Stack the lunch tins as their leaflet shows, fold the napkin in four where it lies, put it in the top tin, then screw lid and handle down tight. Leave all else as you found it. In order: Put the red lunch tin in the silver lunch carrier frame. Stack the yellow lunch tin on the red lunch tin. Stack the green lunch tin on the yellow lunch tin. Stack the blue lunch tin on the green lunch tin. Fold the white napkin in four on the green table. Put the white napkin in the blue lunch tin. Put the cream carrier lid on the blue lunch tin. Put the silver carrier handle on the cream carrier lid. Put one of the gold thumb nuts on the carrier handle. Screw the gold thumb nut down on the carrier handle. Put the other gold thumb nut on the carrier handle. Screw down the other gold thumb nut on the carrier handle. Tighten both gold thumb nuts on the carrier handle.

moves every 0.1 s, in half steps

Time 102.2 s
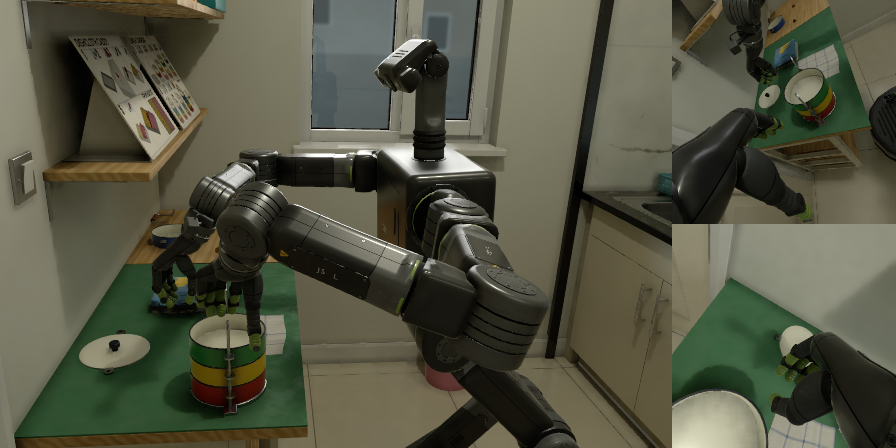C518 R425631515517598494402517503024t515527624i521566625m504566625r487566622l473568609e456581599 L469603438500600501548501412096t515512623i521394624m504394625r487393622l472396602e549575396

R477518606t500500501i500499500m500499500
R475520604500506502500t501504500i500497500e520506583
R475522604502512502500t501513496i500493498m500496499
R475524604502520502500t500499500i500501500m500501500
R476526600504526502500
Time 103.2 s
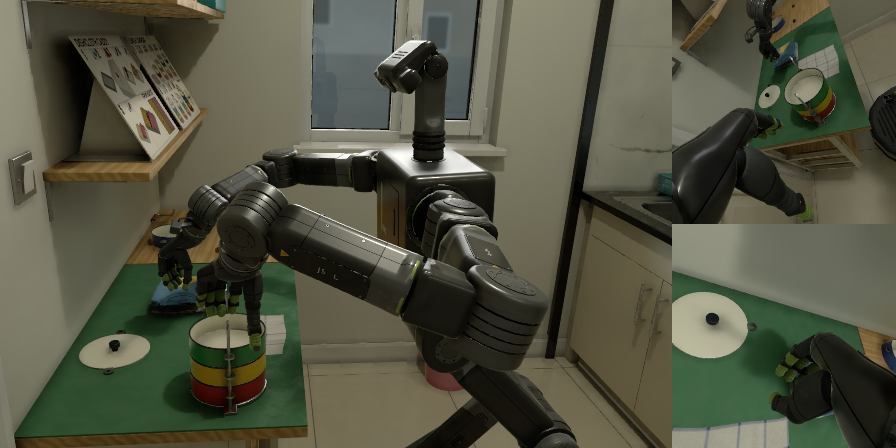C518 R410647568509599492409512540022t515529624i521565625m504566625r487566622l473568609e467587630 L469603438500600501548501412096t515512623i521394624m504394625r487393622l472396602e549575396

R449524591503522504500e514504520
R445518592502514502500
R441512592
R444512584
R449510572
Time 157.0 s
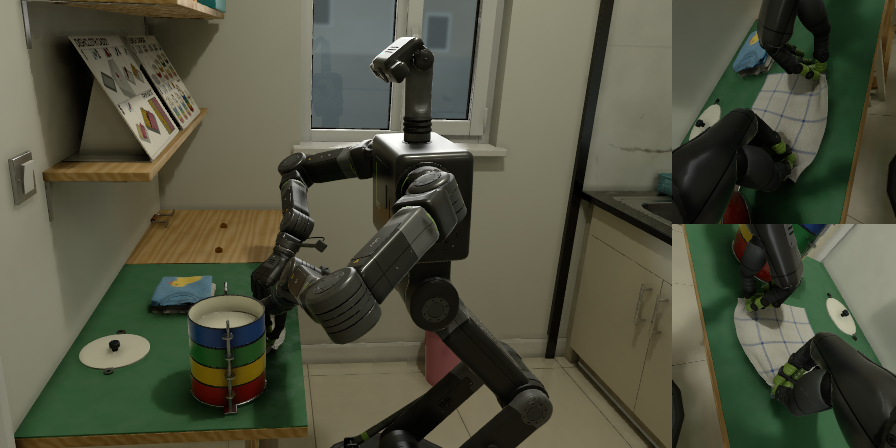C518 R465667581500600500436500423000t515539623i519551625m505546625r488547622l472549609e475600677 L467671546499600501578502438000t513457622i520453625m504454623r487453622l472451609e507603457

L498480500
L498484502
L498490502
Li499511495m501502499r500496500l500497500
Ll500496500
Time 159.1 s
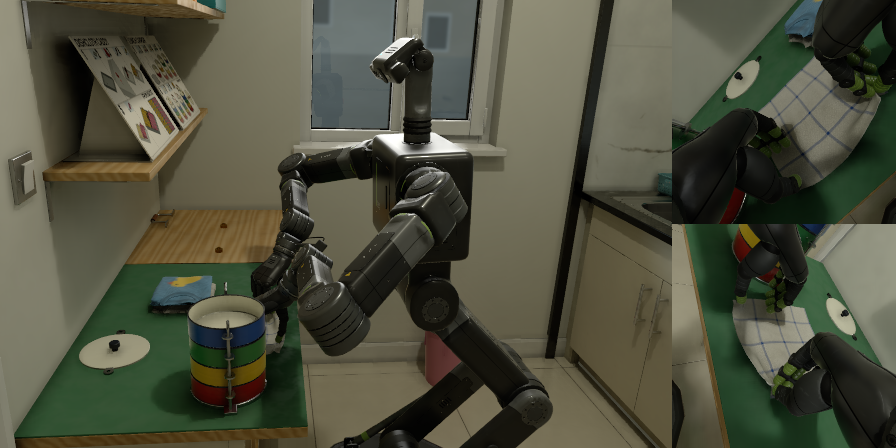C518 R465667581500600500436500423000t515539623i519551625m505546625r488547622l472549609e475600677 L466668547499600501599501488038t515480625i521427626m504427625r487426622l472424609e504614465

L502512500500482500500
L500510500
L500508500498496500500
L500506500
L500504500500500500500
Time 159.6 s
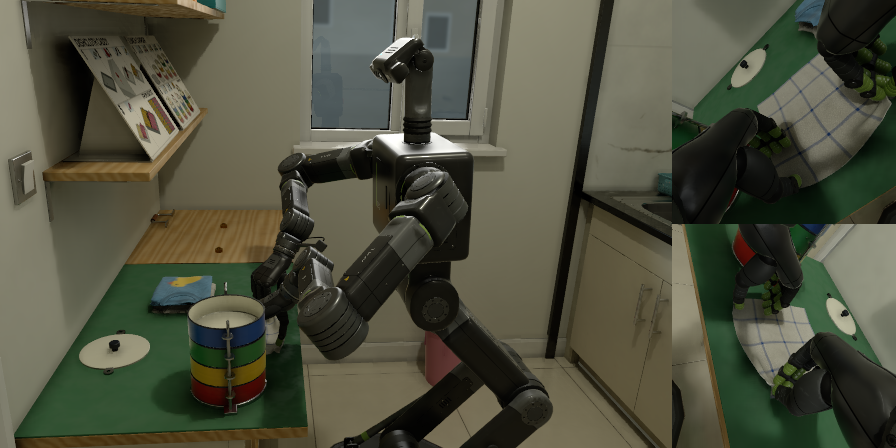C518 R465667581500600500436500423000t515539623i519551625m505546625r488547622l472549609e475600677 L466671547499600500600501500038t515480625i521427626m504427625r487426622l472424609e503617468

hold
hold
L502498500
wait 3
L500502500
L500506500
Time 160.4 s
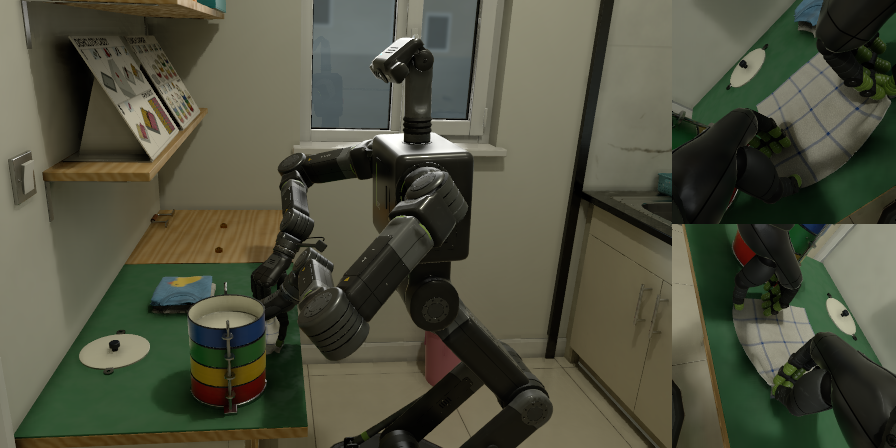C518 R465667581500600500436500423000t515539623i519551625m505546625r488547622l472549609e475600677 L465672547499600500600501499038t515480625i521427626m504427625r487426622l472424609e504617468

L502508500
L502508500
L502510500
hold
L502508498i501500500
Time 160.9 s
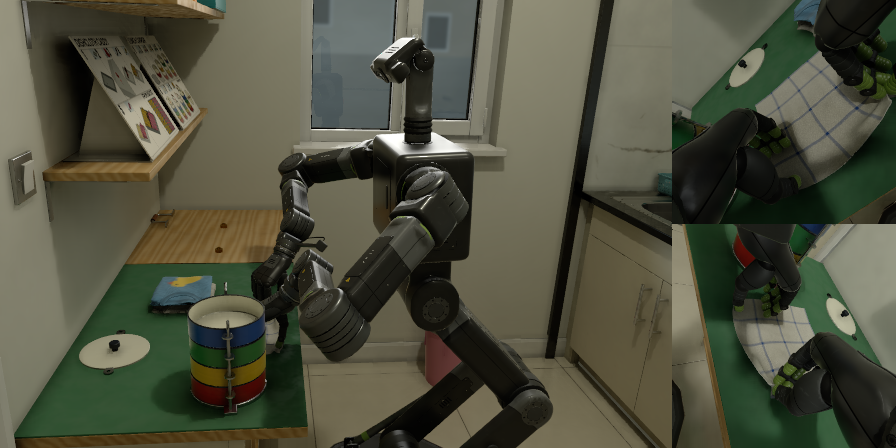C518 R465667581500600500436500423000t515539623i519551625m505546625r488547622l472549609e475600677 L465673547499600500600501499038t514480625i520427626m504427625r487426622l472424609e504618468

L502506498
hold
hold
Lm500499500
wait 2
Lt501499499
L502506500500500498500i500499499
L502508500498500496500
L502506500498500496500t501499500i500499500
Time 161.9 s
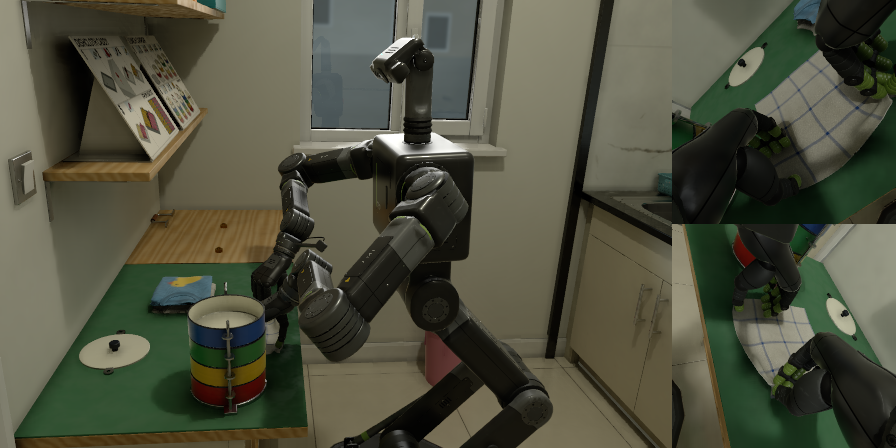C518 R465667581500600500436500423000t515539623i519551625m505546625r488547622l472549609e475600677 L465673547499600501600501499038t515480624i521427625m504427625r487426622l472424609e504618468

L502506500501500494500t501498500r500503500l500502500
Lt500491499i500503500m500502500r500504500l500504500
Lt501485497i500507499m500503499r500504500
L504508498t501486497i500507499m500504499r500503500l500503500
Lt500495499i500506500m500503500r500503500l500503500
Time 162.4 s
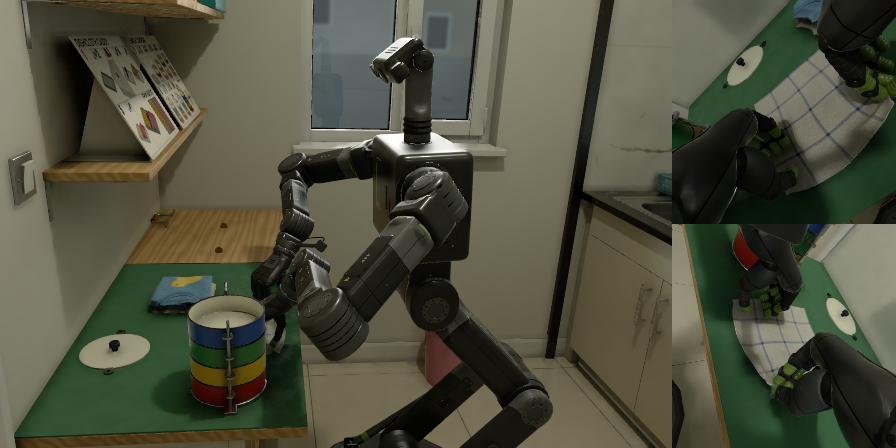C518 R465667581500600500436500423000t515539623i519551625m505546625r488547622l472549609e475600677 L465673547501600501600499500022t516466621i521429624m504430624r487431622l472428609e503617468

Lt499513503i500498501m500497502r500495500l500496500
Li500497501
Li500496501
hold
Lm500497501
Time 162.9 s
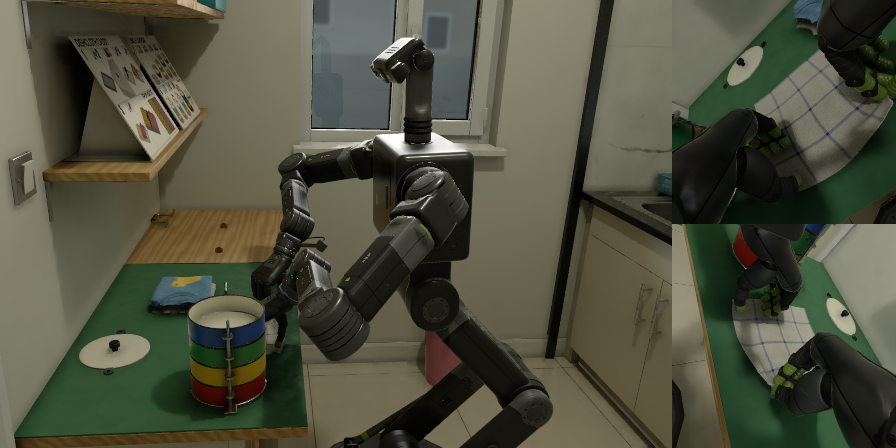C518 R465667581500600500436500423000t515539623i519551625m505546625r488547622l472549609e475600677 L465673547501600501600499499036t515479624i521427625m504428625r487426622l472425609e504617468

hold
Lm501497501
L504508498498500498500
L504508498498500500500i501497501m501496501
hold
R500498500 L502510500500500500500
Lm500497501
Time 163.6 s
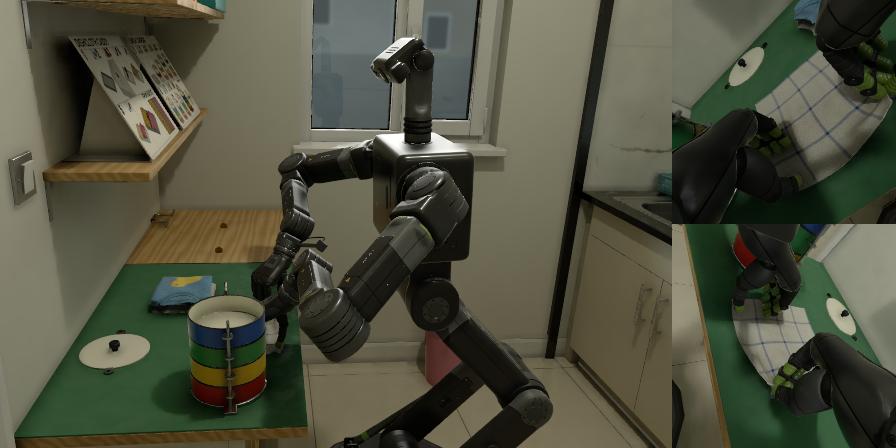C518 R465667581500600500436500423000t515539623i519551625m505546625r488547622l472549609e475600677 L465672547500600500600500499038t515479624i521427626m505427625r487426622l472425609e504618468

L502508500
Lm499498501
hold
Lt500501500
Li501497500
L502508498
hold
Lt500495500i500504500m500504500r500505500l500506500
Li500505500m500505500
Li500505500r500505500l501506500
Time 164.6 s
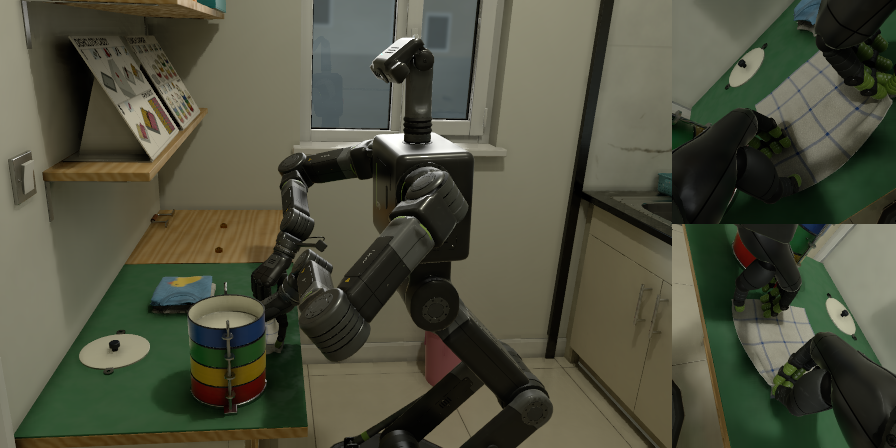C518 R465667581500600500436500423000t515539623i519551625m505546625r488547622l472549609e475600677 L465673547499600501600501499037t515479625i521427626m504428625r487429622l472428609e504618468

Lt500494500i500506500m500505500r500505500l501505500
Li500506500m500505500r500505500l500505500
Lt500494500i500501500m500505500r500505500l500505500
L506510499t500494500i500501499m500505500r500505500l500505500
Lt500493499m500505500r500505500l500505500
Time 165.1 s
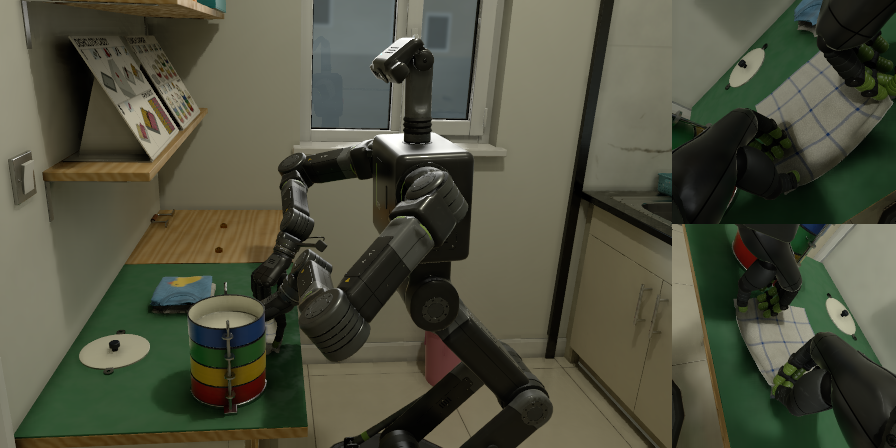C518 R465667581500600500436500423000t515539623i519551625m505546625r488547622l472549609e475600677 L465672547499600501600501499027t515474625i521428626m504436625r487437622l472437609e504618468

Lt500493500m500505500r500505500l500505500
L502508498t501499500i500501500m500506500r500505500l500505500
Lt501495499i500502500m500502499r500499500l500497500
Lt501490497i500505499m500503498r500499500l500497500
Lt501486497i500507499m500503499
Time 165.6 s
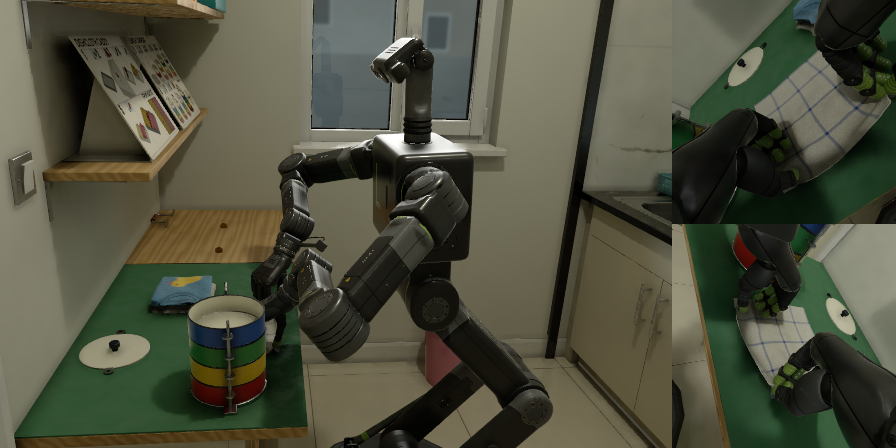C518 R465667581500600500436500423000t515539623i519551625m505546625r488547622l472549609e475600677 L465672547500600501600500499022t514472625i521430625m504440625r487441622l472440609e504618468

Lt501487497
Lm500501500
Lt500497499m500502500r500501500l500501500
L506508499i499505499
L506510499r500501500
Lt500499500r500501500l500501500
Li500505499
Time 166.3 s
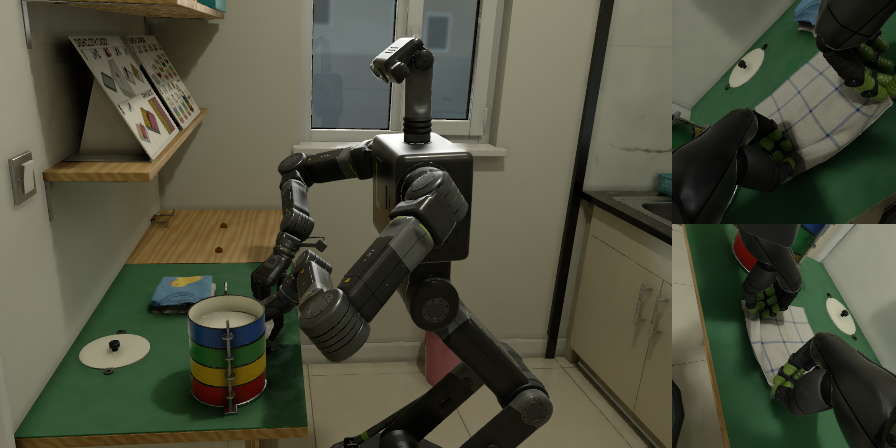C518 R465667581500600500436500423000t515539623i519551625m505546625r488547622l472549609e475600677 L465673547499600501600501499004t516457622i521433625m504444624r487442622l472440609e504618468

hold
Lt500499500m500501500r500501500
Ll501501500
hold
Lt500499500i500505500l500501500
hold
Li500506499r500501500
Lt500499500m500501500l500501500
Lr500501500
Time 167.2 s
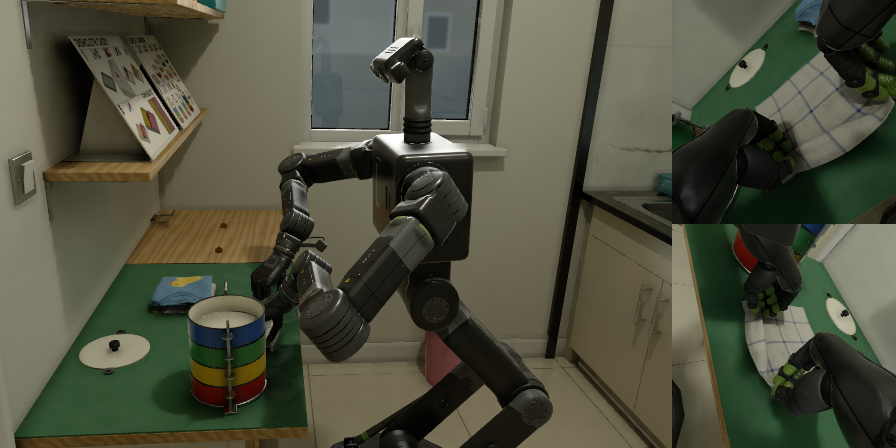C518 R465667581500600500436500423000t515539623i519551625m505546625r488547622l472549609e475600677 L464673547498600501600502500001t516456622i521434625m504446625r487444622l472442609e504618468

hold
Li499506499m500501500r500501500
Ll500501500
Lt501495498i499508498m500502499
L510508497t502485493i500514496m500505497
Lt503477487i499519494m501508496
L508506497
Lt502482490
